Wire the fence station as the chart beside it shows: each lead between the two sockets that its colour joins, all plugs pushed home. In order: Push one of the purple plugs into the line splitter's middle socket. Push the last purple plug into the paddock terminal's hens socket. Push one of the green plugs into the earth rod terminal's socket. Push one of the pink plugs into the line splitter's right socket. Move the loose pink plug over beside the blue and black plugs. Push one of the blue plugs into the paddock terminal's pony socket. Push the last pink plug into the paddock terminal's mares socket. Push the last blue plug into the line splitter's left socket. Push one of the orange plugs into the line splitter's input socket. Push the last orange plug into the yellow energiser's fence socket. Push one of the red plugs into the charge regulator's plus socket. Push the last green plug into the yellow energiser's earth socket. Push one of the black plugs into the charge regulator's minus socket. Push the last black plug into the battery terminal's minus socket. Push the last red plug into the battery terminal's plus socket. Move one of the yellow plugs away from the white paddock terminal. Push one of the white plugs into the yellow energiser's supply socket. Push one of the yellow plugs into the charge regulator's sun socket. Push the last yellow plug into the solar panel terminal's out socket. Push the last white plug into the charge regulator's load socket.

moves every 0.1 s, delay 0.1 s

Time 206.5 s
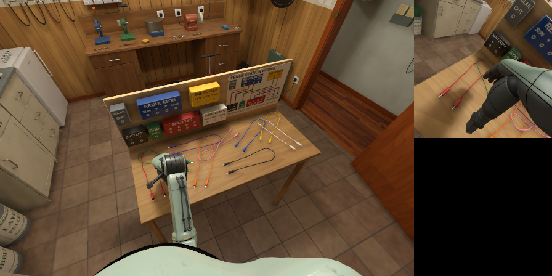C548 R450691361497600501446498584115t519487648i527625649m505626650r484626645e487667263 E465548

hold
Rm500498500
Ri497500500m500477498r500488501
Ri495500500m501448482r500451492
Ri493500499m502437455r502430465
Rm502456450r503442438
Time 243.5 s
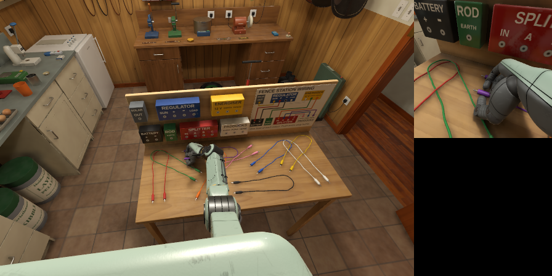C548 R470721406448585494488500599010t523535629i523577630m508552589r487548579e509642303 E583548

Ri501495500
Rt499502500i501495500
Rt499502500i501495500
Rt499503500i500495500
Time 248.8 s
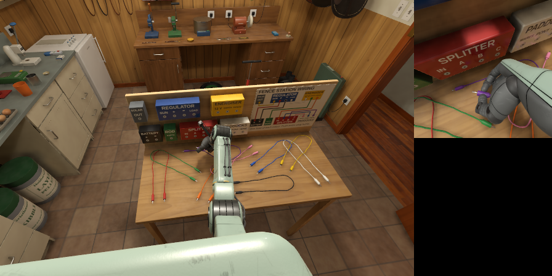C548 R489700408436577496551546573000t522540628i525566631m508553578r487550569e513644300 E583548

R501499500499503500500
R501499499499505500500
R502499499499507500500
R502498499498509500500
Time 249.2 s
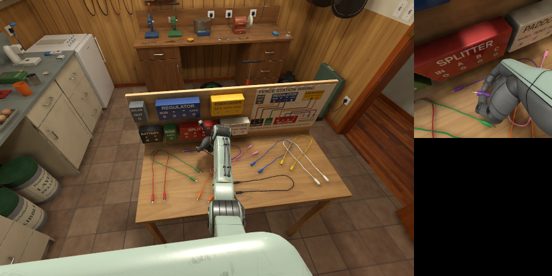C548 R489699408436577499554546570000t522540628i525566631m508553578r487550569e512645300 E583548

R503497499498511500500
R503498499498512500500
R503498500498513501500
R502497500498513501500
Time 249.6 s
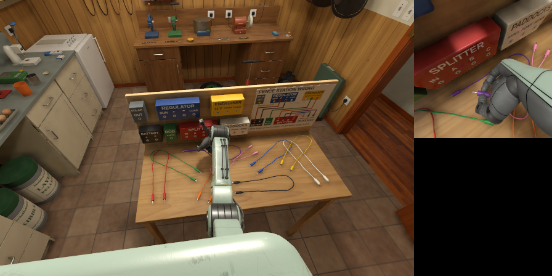C548 R490698409436577507565548559000t522540628i525566631m508553578r487550569e511646298 E583548

R503497499498513500500
R503498500498513500500
R502498500498513500500
R502498500497513500500
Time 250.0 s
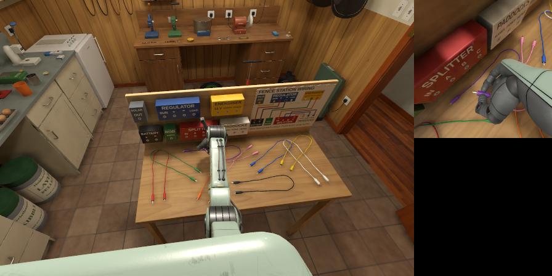C548 R492697410438576518575550543000t522540628i525566631m508553578r487550569e510647297 E583548

R502498501497513500500
R503497502498513500500
R503497501498513500500
R502497502498513500500
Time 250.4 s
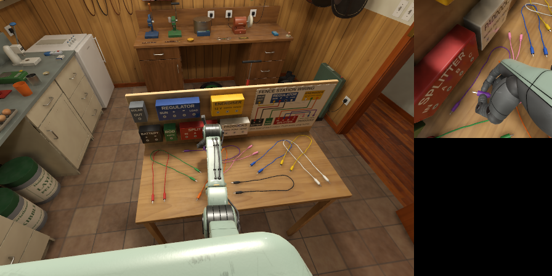C548 R493696411442577527581552526000t522540628i525566631m508553578r487550569e508647297 E583548

R501497503498513500500
R502497503497513500500
R502498504497512500500
R501498505498510500500
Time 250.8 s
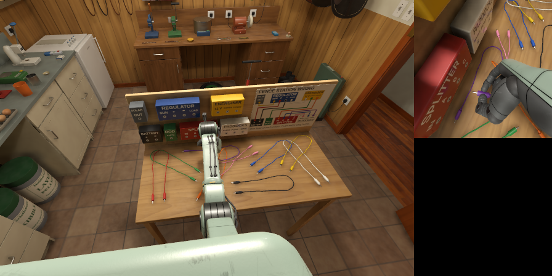C548 R495695413448578536585553507000t522540628i525566631m508553578r487550569e506645299 E583548

R501498507499509500500
R500499511499507500500
R499499514499504500500
R499499513t501504499i500496498
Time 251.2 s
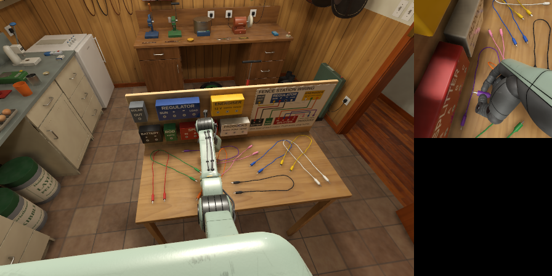C548 R496695417453578541584553494000t522540628i525566631m508553578r487550569e505641304 E583548

R499499510t501505499i500495498
R500499507t501504499i500496498m500501499r500501499
R500499504
R500499502
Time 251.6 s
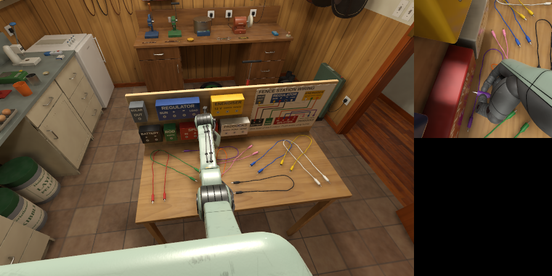C548 R495695422454579541584553492000t522541629i525566631m508553578r487551569e504636309 E583548

Rm500499501r500499501
hold
hold
R500499500
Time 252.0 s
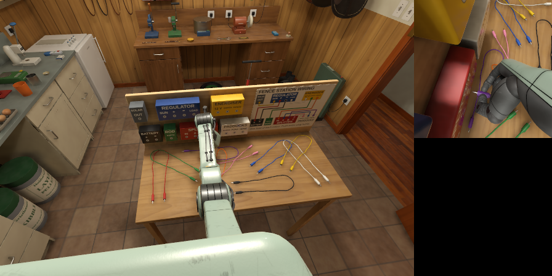C548 R495695422454579541584553492000t522541629i525566631m508553578r487550569e504635309 E583548

R500499502
R500499503500501500500
R500500503
R500500502
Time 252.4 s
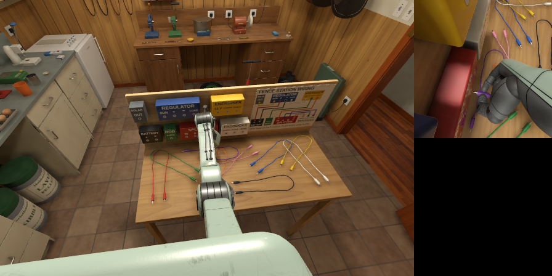C548 R495694423454579541584553492000t522541629i525566631m508553578r487550570e504634310 E583548

R500500503
R500499503
R500499503
hold
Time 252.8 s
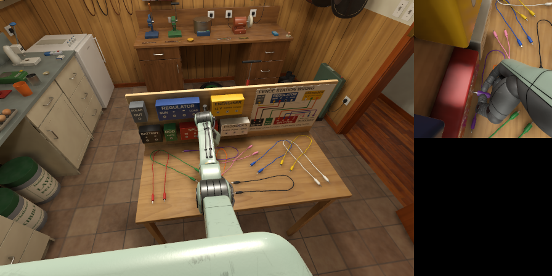C548 R495694425454579541584553492000t522541629i525566631m508553578r487550570e504633312 E583548

R500500501
hold
hold
R499500502i501496498
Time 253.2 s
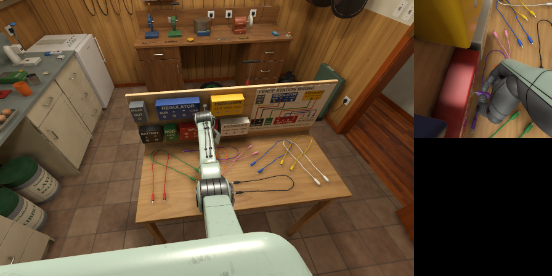C548 R495694425454579541584553492000t522541629i525566631m508553578r487550570e504632312 E583548

R499501503t501505498i501495497m500501499r500501499
R500501504t501506498i501494497
R500500504m500501498r500501498
R499499505t502507497i501493496
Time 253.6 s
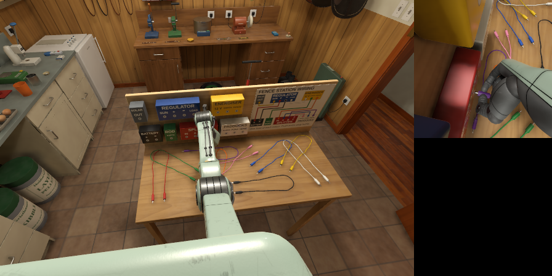C548 R495695426454579541584553492000t521541629i525566631m508554577r487551569e504631313 E583548

R499500505
R500500505
R500499505t503507497
R500500505
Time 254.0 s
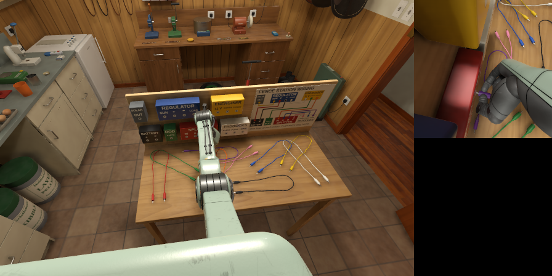C548 R495695427454579541584553492000t521541628i525566631m508554576r487552567e504629315 E583548

R500500505
hold
hold
R500500503
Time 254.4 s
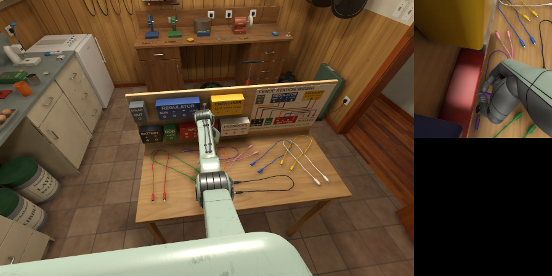C548 R495695428454579541584553492000t521541628i525566631m508554576r487552567e504628316 E583548

hold
Rt502506498i501494497
R500500501t501502499i501498499
R500500500t500499500i500501500
R500500500
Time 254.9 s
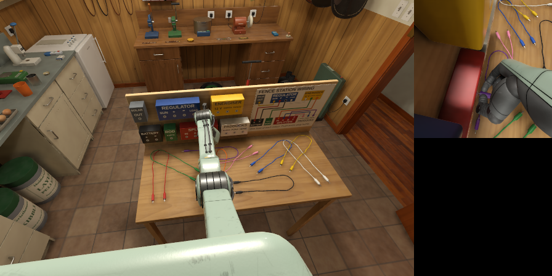C548 R495695428454579541584553492000t521541628i525566631m508554576r487552567e504628315 E583548

Rt500499500
Rt500499500i499501500
Rt500496500i499503500
Rt501492502i499510500m500499504r500499503
Rt501494500m500500507r500499506
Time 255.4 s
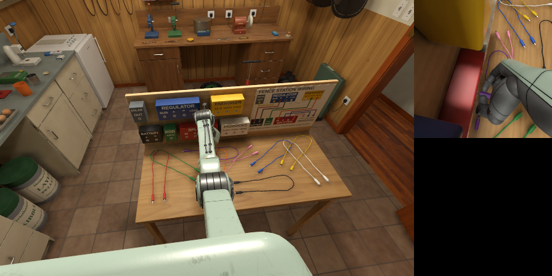C548 R495695428454579541584553492004t521538628i524569631m508554576r487552567e504628315 E583548

Rt501499500m500500507r500499506
Ri500501500m499500507r500499507
Rt501503500m499499506r500499506
Rm500499505r500498505
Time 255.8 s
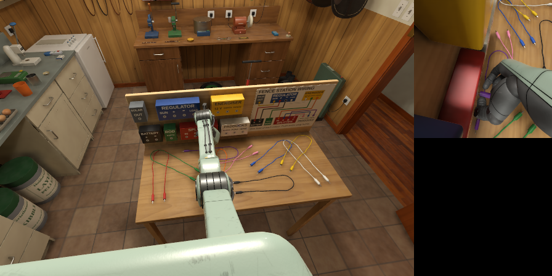C548 R495695428454579541584553492012t522534629i523577631m508554584r487550575e504628315 E583548

Rt500501500m500500502
Rm500500501
R499500497m500500501
R499501495
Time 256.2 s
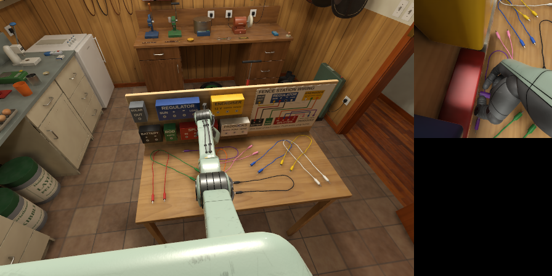C548 R495695428454579541584553492010t522536629i524577631m508553589r487548580e504628315 E583548

R498502494
R498502494
R498501496
R499501497
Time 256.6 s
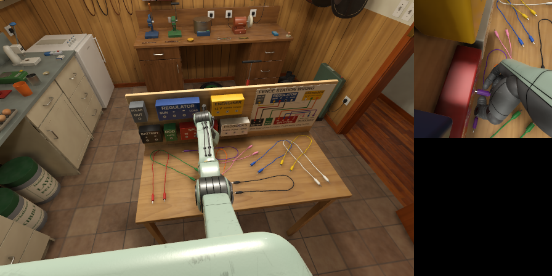C548 R494695425454579541584553492010t522536629i524577631m508553590r487548580e503631313 E583548

hold
hold
hold
Rt500502500i500497500
Rt500504500i500495500
